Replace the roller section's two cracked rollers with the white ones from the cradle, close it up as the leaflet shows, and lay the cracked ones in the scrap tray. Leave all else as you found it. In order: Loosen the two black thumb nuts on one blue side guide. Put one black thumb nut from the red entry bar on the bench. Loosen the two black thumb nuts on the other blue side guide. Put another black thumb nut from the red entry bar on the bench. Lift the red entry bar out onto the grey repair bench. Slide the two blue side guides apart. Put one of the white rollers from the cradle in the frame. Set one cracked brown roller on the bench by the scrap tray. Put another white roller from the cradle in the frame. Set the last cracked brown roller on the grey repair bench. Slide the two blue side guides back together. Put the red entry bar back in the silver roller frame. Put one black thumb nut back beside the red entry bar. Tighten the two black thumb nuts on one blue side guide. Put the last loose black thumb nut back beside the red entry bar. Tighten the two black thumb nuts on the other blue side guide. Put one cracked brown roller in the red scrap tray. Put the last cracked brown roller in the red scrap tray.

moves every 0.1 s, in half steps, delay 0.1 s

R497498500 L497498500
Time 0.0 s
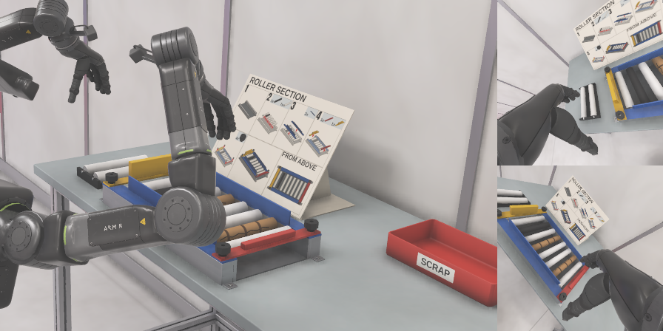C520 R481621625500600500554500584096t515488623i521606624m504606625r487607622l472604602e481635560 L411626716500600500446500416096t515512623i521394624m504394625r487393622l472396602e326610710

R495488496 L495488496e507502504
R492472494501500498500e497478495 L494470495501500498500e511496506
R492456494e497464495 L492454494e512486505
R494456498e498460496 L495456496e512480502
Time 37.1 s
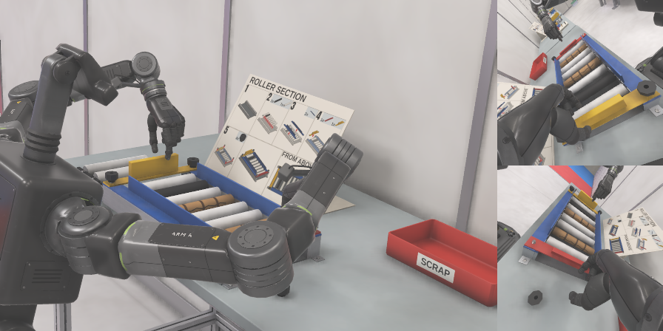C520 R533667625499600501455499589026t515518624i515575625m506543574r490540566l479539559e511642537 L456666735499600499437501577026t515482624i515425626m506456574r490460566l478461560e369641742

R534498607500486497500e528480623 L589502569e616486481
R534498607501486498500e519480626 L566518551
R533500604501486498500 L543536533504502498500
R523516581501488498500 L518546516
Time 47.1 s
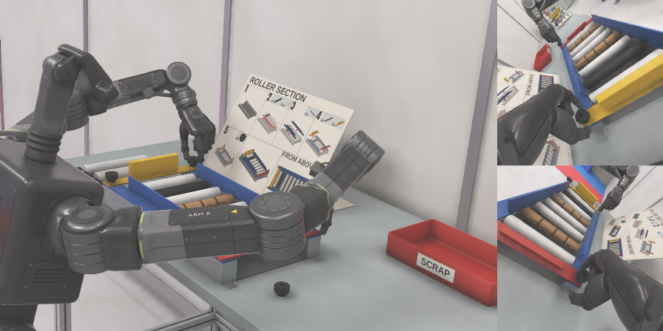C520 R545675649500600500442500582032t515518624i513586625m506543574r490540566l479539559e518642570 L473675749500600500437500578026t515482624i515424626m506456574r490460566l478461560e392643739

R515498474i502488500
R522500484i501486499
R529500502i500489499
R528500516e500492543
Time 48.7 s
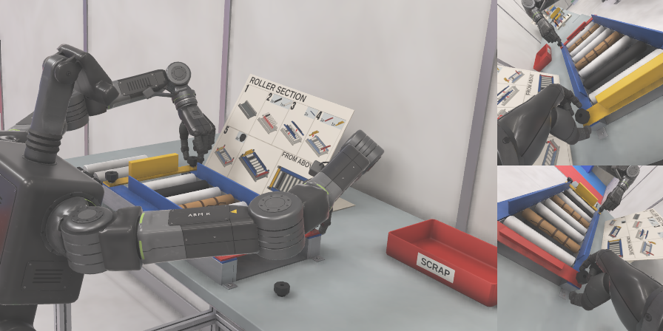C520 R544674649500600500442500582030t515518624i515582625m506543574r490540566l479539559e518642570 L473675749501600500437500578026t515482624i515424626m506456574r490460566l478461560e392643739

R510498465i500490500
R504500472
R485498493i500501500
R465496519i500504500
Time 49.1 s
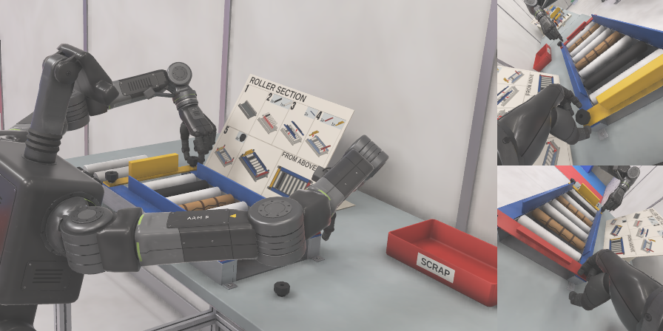C520 R545675643500600500442499582024t515518624i515571625m506543574r490540566l479539559e518642564 L473675749500600500437500578026t515482624i515424626m506456574r490460566l478461560e392643739

R465496541
R481498551
R505498552
R521498542
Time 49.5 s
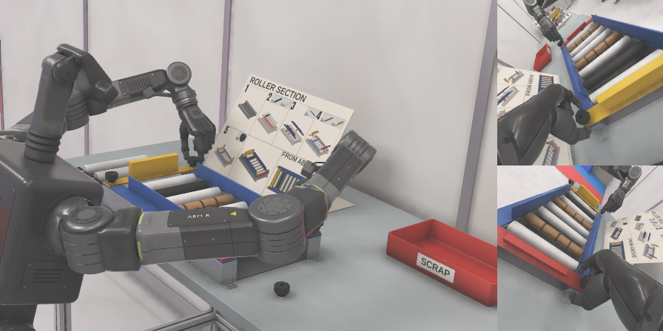C520 R541675651500600500442500582026t515518624i515575626m506543574r490540566l479539559e518642567 L473675749500600500437500578026t515482624i515424626m506456574r490460566l478461560e392642739

R519498525
hold
hold
Rt500503500i500497500
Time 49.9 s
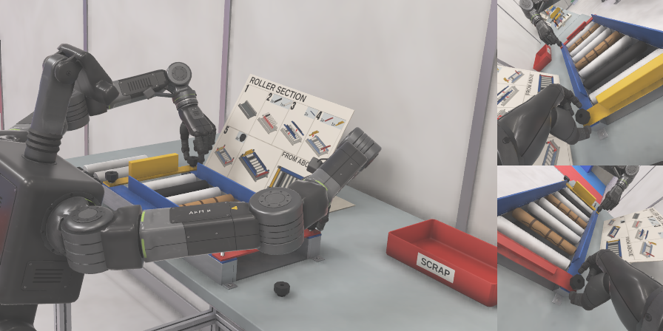C520 R544675655499600500442500582026t515518624i515575626m506543574r490540566l479539559e518642575 L473675749500600500437500578026t515482624i515424626m506456574r490460566l478461560e392643739

R498498499t500505500i500495500
L498498499
Rt500504500i500495500
Rt500503500i500495500
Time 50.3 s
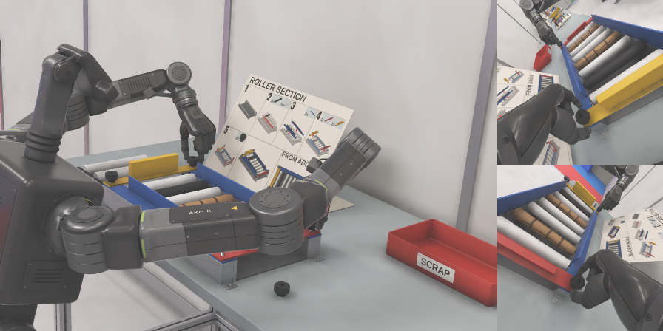C520 R544675655500600500442500582020t515523624i516571626m506543574r490540566l479539559e518642575 L473675749500600500437500578026t515482624i515424626m506456574r490460566l478461560e392642739

Rt500503500i500495500
Rt500504500i500497500
Rt500504499i500495498
Rt501509498i501490497m500500497r500500497l500500498
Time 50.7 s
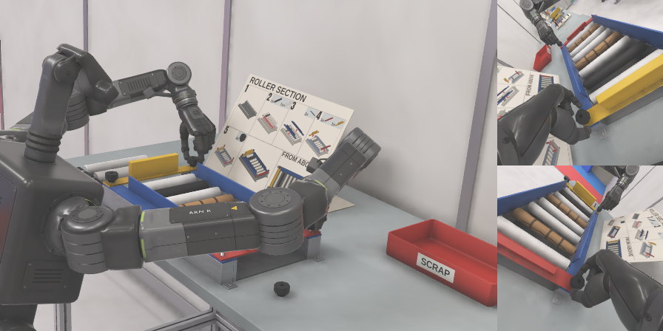C520 R544675655500600500442500582017t515524624i515568626m506543574r490540566l479539559e518642575 L473675749500600500437500578026t515482624i515424626m506456574r490460566l478461560e392642739

Rt501513497i502485496l501500497
R498496499i502487497m500500497r500500497
R498488499t501514497i502487497m500500497r500500497l501501497
R498480499m500500497r500500497e497486508
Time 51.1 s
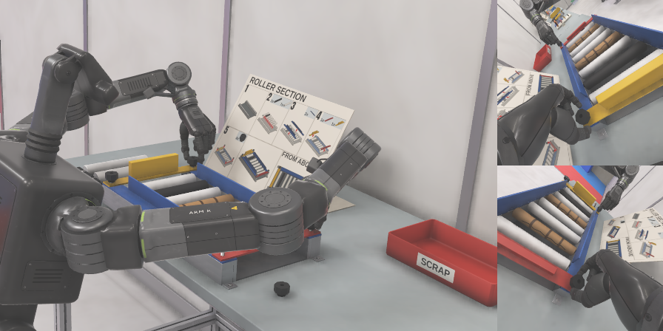C520 R544675655500600500442500582015t516525624i516566625m507543571r490540563l479539557e518642575 L473675749500600500437500578026t515482624i515424626m506456574r490460566l478461560e392642739

R498470499m500500497l500500498
R498466499m500500497r500500497l500500498
R498472499
Rm500500497r500501497l500501498
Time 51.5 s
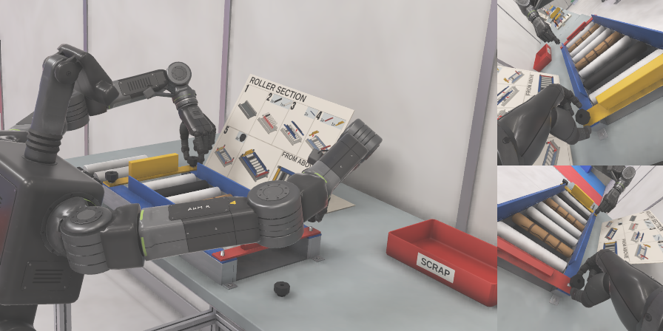C520 R544669655500600500442499582015t516525624i516566625m507544567r490540560l479540554e518639576 L473675749500600500437500578026t515482624i515424626m506456574r490460566l478461560e392643739

hold
Rm500500497l500501498
Rt500514496m500501498r499501499
R498498486500502500500
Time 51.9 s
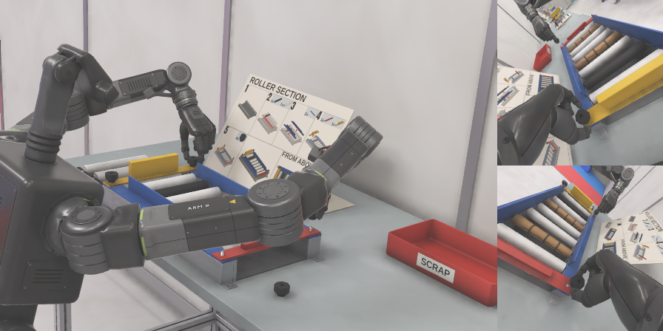C520 R544669655500600500442500582015t516525624i516566625m507544564r490541557l478541552e517638577 L473675749500600500437500578026t515482624i515424626m506456574r490460566l478461560e392643739

R501498466500506500500
R506498436500512500500t500513497i501486496m500501499r500501499
R511498410498518499500
R514498394498522499500e490506396
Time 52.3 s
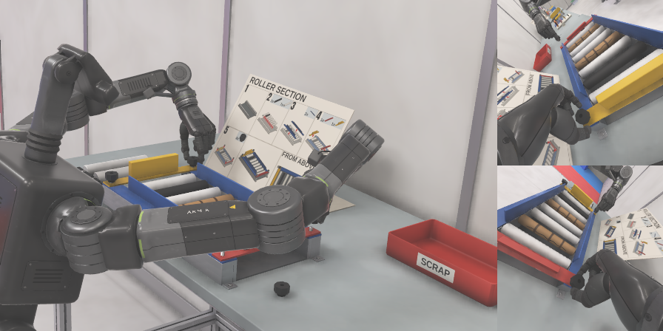C520 R545669648500600500447500585015t515526624i515566625m507545563r490542556l478541551e518639570 L473675749500600500437500578026t515482624i515424626m506456574r490460566l478461560e392643739

R513498389498522499500e484504397
R510512402500520500500
R508534425500516500500
R506560454500510500500
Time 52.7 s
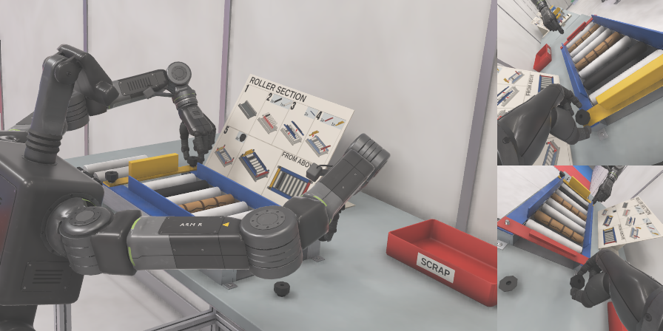C520 R547670628501600500459500591015t515526624i515566625m507545562r490542556l478541551e515640550 L473675748500600500437500578026t515482624i515424626m506456574r490460566l478461560e392643739

R503576477
R499576494
R497560500
R497542500e500512497
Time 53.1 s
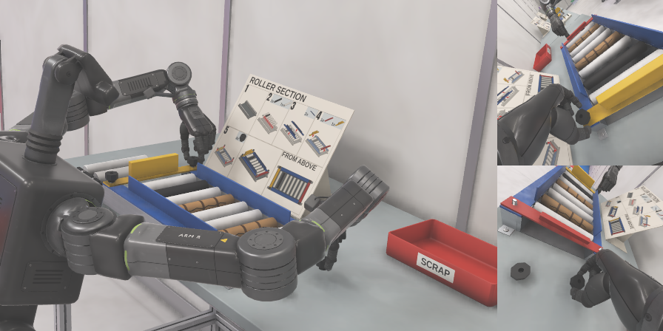C520 R548685623501600500462501593015t515526624i515566625m507545562r490542556l478541551e513647542 L473675749500600500437500578026t515482624i515424626m506456574r490460566l478461560e392643739

R497530498e502504501
R498518499t500507498i501493498
R498506499t500501500i500499500
Rt500499500i500501500
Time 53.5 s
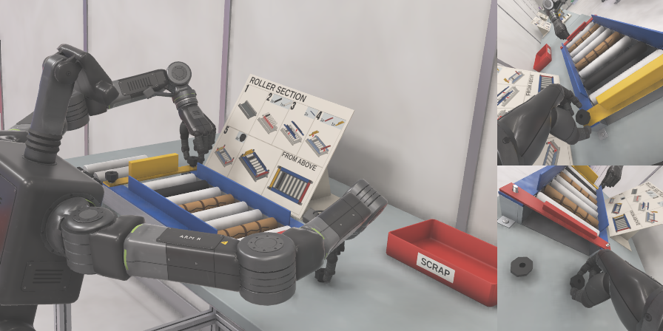C520 R548690623501600500462501593016t515525624i515567625m507545562r490542556l478541551e513648542 L473675748500600500437500578026t515482624i515424626m506456574r490460566l478461560e392643739

R497498500t500498500i500502500
Rt500498500i500502500
Rt500497500i500503500
Rt500494500i500507500m500499504r500500503l500499501
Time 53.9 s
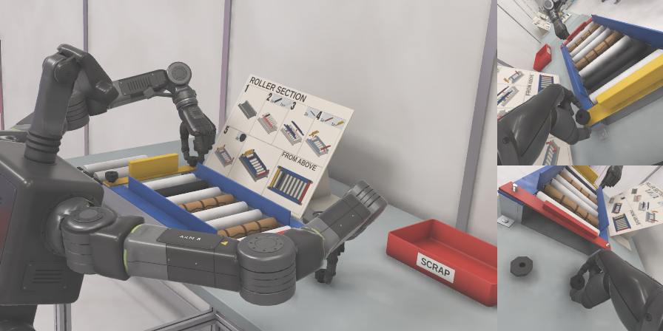C520 R548691623501600500462501593019t515523624i515569625m507545562r490542556l478541551e513648541 L473675749500600500437500578026t515482624i515424626m506456574r490460566l478461560e392643739

Rt500496500i500506500m500498507r500499504l500498505
Rm500499508r500497505
Rm500499507r500499506
Rm500500505
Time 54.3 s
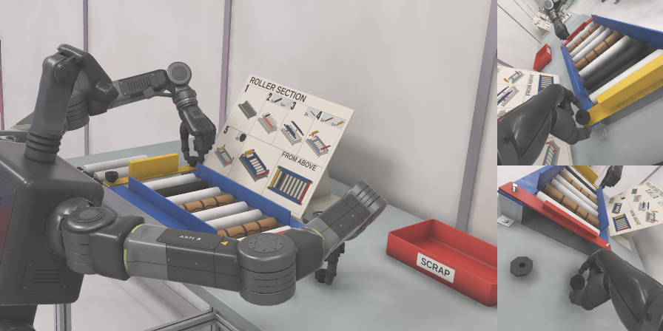C520 R548691623501600500462501593026t515519624i515575625m507544570r490540561l478539556e513648542 L473675748500600500437500578026t515482624i515424626m506456574r490460566l478461560e392643739

Rr500501503l501500502
Rr500500502
hold
Rr500500501l500500502
R498494499r500500501
R498474499
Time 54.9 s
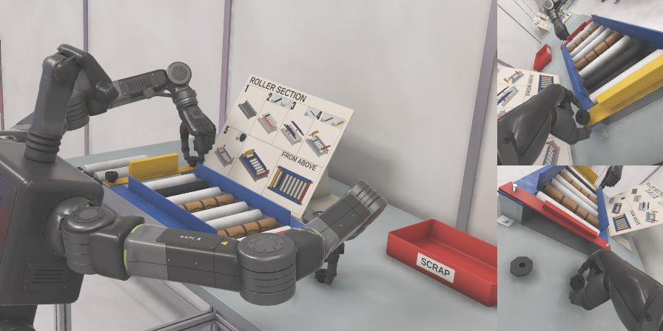C520 R548690623501600500462501593026t515518624i515576625m507543574r490540565l479539558e513648542 L473675748500600500437500578026t515482624i515424626m506456574r490460566l478461560e392643739

R497448500
R497422500
R493412502t500502500i500497500
R477416510500494500500t500505500i500494500
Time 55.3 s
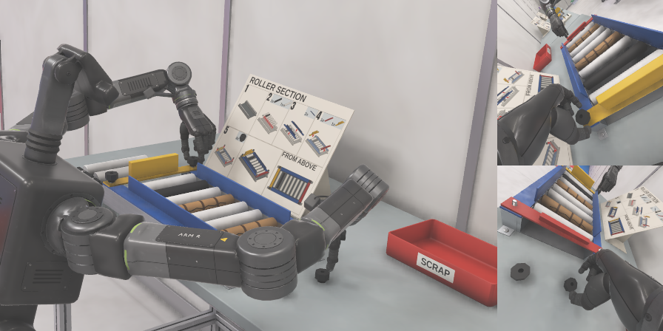C520 R548680623501600500462500593026t515518624i515576625m507543574r490540566l478539559e513646542 L473675748500600500437500578026t515482624i515424626m506456574r490460566l478461560e392643739

R453430522500488500500e502472517
R423460534499480502500t500504500i500495500e500476513
R404482542499476502500t500503500
R398498547499474502500i501495499
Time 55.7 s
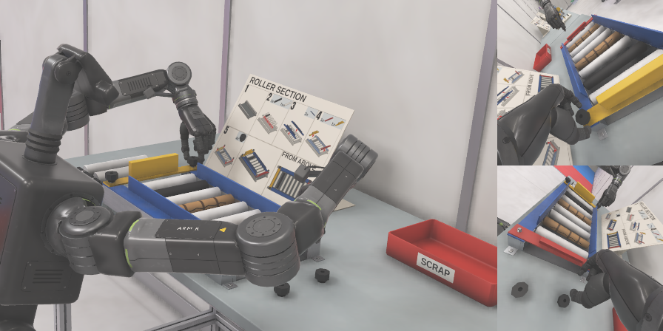C520 R538669628500600500454501589018t515523624i515569626m507543574r490540566l478539559e513641545 L473675749500600500437500578026t515482624i515424626m506456574r490460566l478461560e392643739

R406500543500476500500t500501500i500499500
R426500534500480500500t500502500i500497500
R447498522502486501500t500507499i501493499m500500499r500500498l501500499
R473498512t500501500i500501500m499500501r500499500l501500500
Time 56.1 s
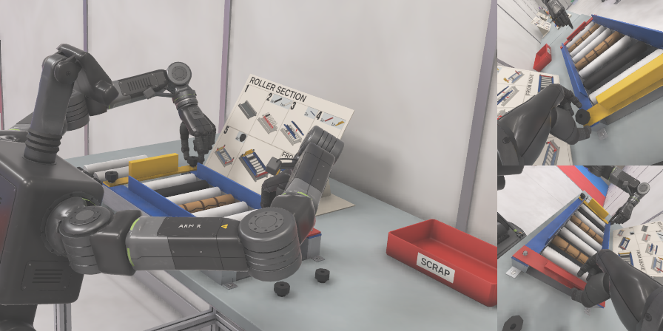C520 R522669636501600499441501581015t515525624i515567625m507543574r490540566l478539559e514640548 L473675749500600500437500578026t515482624i515424626m506456574r490460566l478461560e392643739

Rr500500501
Ri499505501r500500501l500500501
hold
hold
R500514497
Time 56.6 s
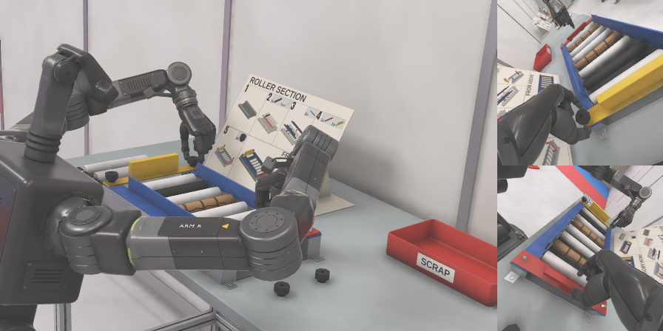C520 R520669637500600500440500580015t515526624i515568626m506543575r490540566l479539560e515641549 L473675749500600500437500578026t515482624i515424626m506456574r490460566l478461560e392643739

R498532496t500503500i500496499
R498540496i500495499m500500499
R500532497t500508499i501491498m500500497r500500498l500500498e499506494
R498518499t500501500i500499500m501500500r500500499l500499500
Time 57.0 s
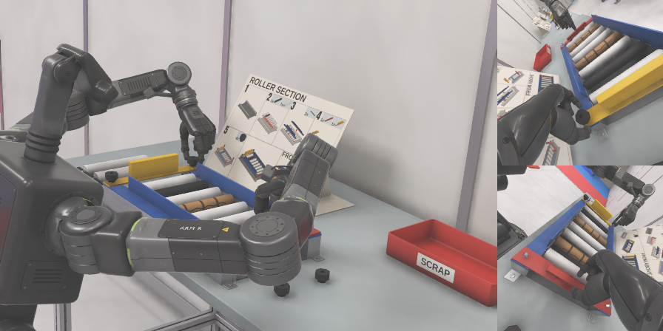C520 R520674637500600500440500580012t515528624i515565625m506543574r490540566l479539560e515643548 L473675749500600500437500578026t515482624i515424626m506456574r490460566l478461560e392643739

Rt500505499i500496499m501500500r500500499l500500499
Rt500498501i499503501m500500502r500500501l500500501
Rt500500501i500500501
Rt500498501i500498501
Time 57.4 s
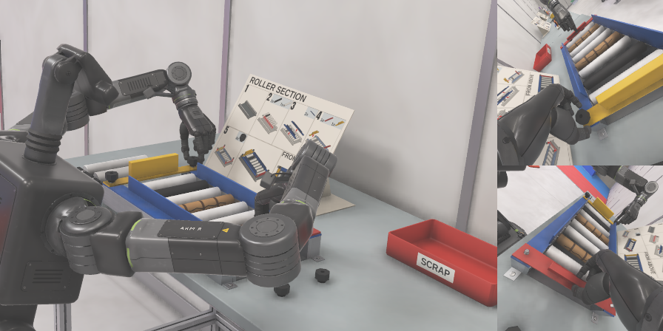C520 R520677637500600500440500580007t515531624i515563625m507543574r490540565l479539559e515643547 L473675749500600500437500578026t515482624i515424626m506456574r490460566l478461560e392643739

Rt500499500i501496500
Ri501494500
Rt500503499i500498499
Rt500508498i500494498m500500499r500500499l500500499
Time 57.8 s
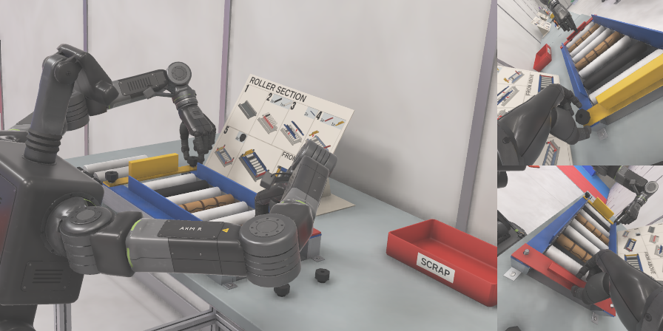C520 R520677637500600500440500580007t515530625i516560626m506543574r490540566l478539559e515643547 L473675749500600500437500578026t515482624i515424626m506456574r490460566l478461560e392643739

Rt501513497i501490496m500500497r500500497l501500497
Rt501516496i502486495
R498494499t501514496m500500497r500500497
R498482499m500500497r500500497l501501498
R500470500m500500497l501500498
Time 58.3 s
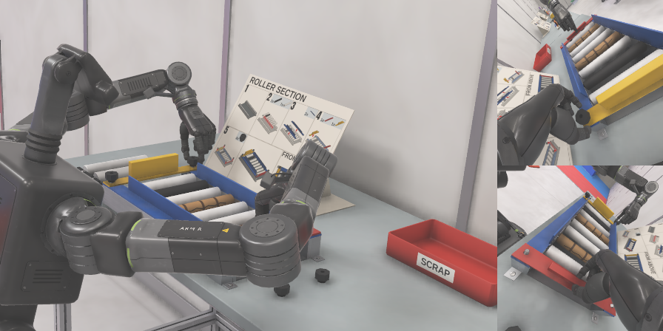C520 R520677637500600500440500580003t515533624i516559625m506544572r490540563l479539557e515643547 L473675749500600500437500578026t515482624i515424626m506456574r490460566l478461560e392643739

R498462499m500500497r500500497l500500498
R498466499m500500497r500500497l500500498
R498476499
Rm500500497r500501497l500501498
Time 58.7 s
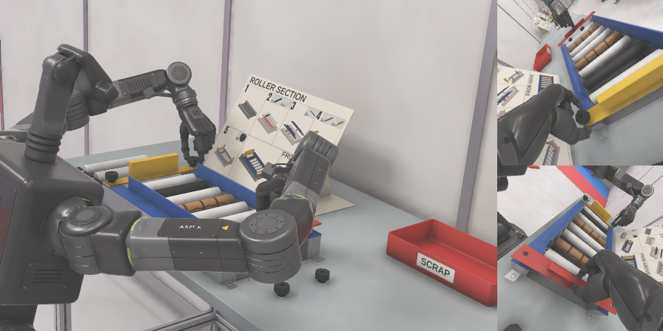C520 R520671637500600500440500580004t515533624i516559625m506544568r490540560l479539554e514641548 L473675749500600500437500578026t515482624i515424626m506456574r490460566l478461560e392643739

hold
Rm500500497l500501498
hold
R505494491m500501498r499501499l500501499
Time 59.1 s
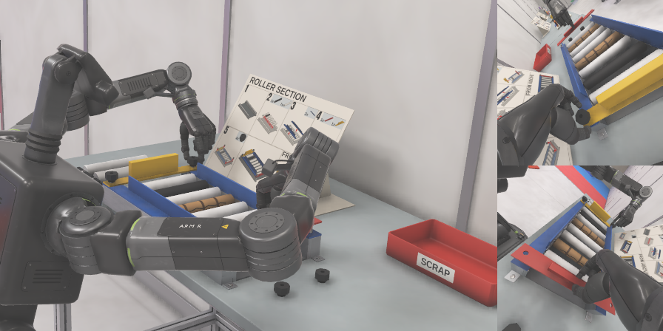C520 R520670637500600500440500580004t515533624i516559625m506544565r490541557l479541552e515641548 L473675749500600500437500578026t515482624i515424626m506456574r490460566l478461560e392643739

R518490473
R535494451
R551510434500502500500r500502499
R548538438e490518464
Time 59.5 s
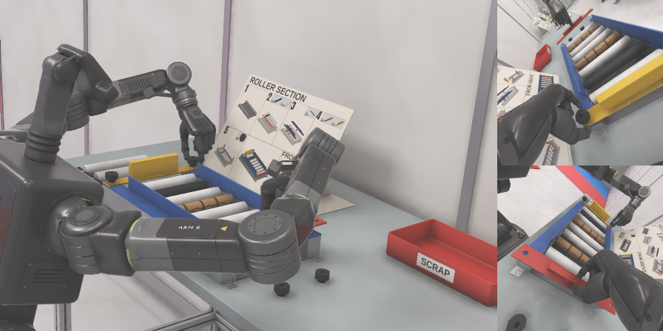C520 R523670632500600500440500580004t515533624i516559625m506545563r490542556l478541551e514641546 L473675749500600500437500578026t515482624i515424626m506456574r490460566l478461560e392643739

R528568461e492524471
R508582486e497524485
R500578497
R497556500
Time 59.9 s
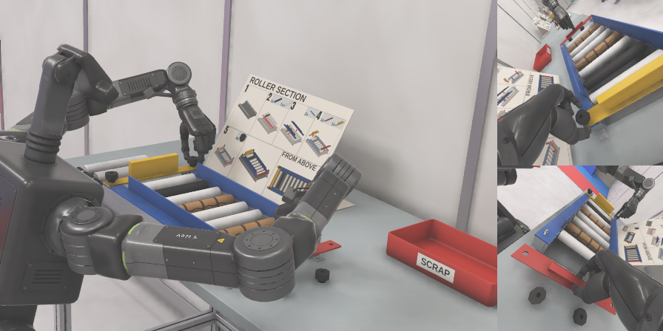C520 R530681624500600500441500580004t515533624i516559625m506545563r490543556l478542551e512646540 L473675748500600500437500578026t515482624i515424626m506456574r490460566l478461560e392643739

R496540499
R497522500t501507498i501493498
Rt499500500i500499500
Rt500499500i500501500
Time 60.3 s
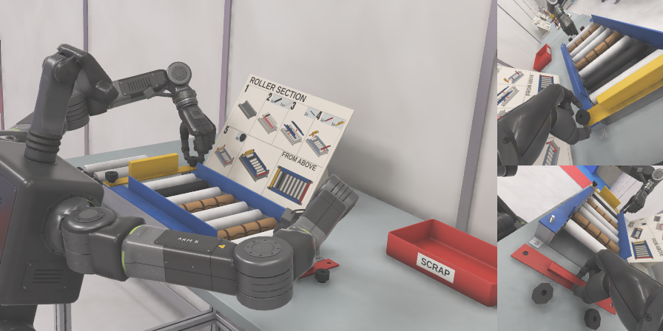C520 R530691624500600500440500580004t515533624i516559625m506545563r490543556l478542551e512649539 L473675748500600500437500578026t515482624i515424626m506456574r490460566l478461560e392643739

Rt500498500i500502500
Rt500498500i500502500
Rt500498500i499503500
Rt500495500i499506500m500498503r500498504l500500502
Rm500498504l500499503
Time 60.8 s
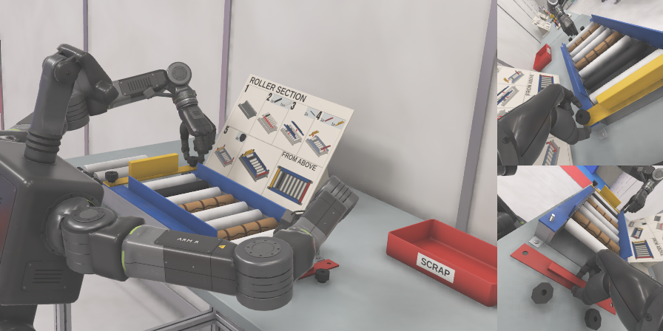C520 R530691624500600500440500580010t515529624i515563625m506544564r490543556l478542551e512649539 L473675748500600500437500578026t515482624i515424626m506456574r490460566l478461560e392643739

Ri500504500m500499508r500498507l501498506
R498498499i500502500r500500504
Rr500500504l500500503
Rm500500502r500500502l500500502
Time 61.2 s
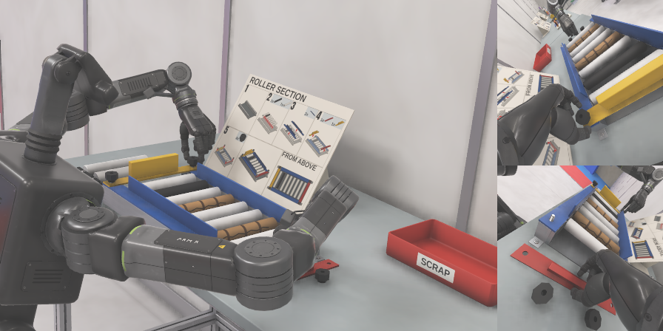C520 R530691624500600500440500580015t515526624i515568625m507543571r490541562l479540557e512649539 L473675748500600500437500578026t515482624i515424626m506456574r490460566l478461560e392643739

Rm500500502r500500502l500500502
Rm500500502r500500502
Rm500500502
Rr500499501
Rr500499501l500499501
R498494499 L498494499
R498474499 L498476499
